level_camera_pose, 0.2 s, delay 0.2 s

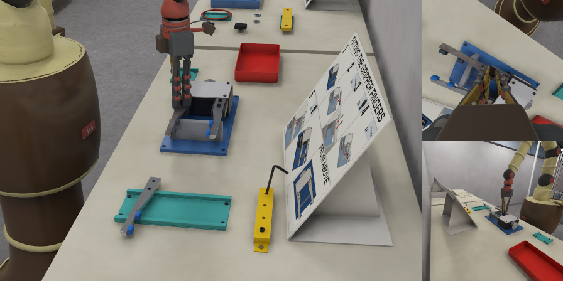R -85 603 1248, 0 100 0, -41 0 91, 14. Base. Camera 691, -1 50 86, 100 1 0
R479651562500600500459500591014 B500500500

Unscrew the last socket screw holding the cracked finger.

R479650563500600500496500600014
